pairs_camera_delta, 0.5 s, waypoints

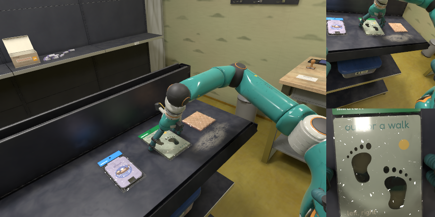R 8 116 771, -16 67 73, 73 -41 54, 120, tips 0 -71 145, 12 63 147, -12 68 146. L 162 157 276, -22 -16 96, 91 -38 15, 126, tips 0 75 145, 12 -74 147, -12 -74 147. Camera 1517, -5 -85 -52

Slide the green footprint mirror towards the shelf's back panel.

R: position x=+3 y=-46 z=-35 rotation rx=+0.0 ry=+0.0 rz=+0.1 grip=+6 thumb thumb_x=+0 thumb_y=-4 thumb_z=+0 index index_x=+0 index_y=+11 index_z=-1 middle middle_x=+0 middle_y=+6 middle_z=+0 | L: position x=+0 y=+0 z=+0
